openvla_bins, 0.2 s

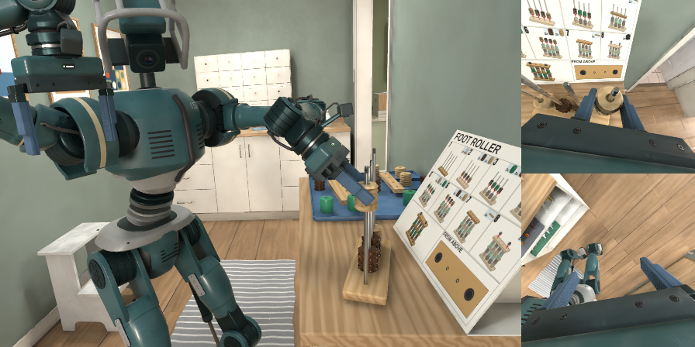R -287 -52 539, 7 97 25, -58 24 -78, 110. L 194 36 635, 72 68 -11, -37 25 -89, 41. Base. Camera 408, -7 -97 -25

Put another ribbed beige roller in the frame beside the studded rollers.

128 128 128 128 128 128 255 128 144 132 128 128 128 71 128 128 128
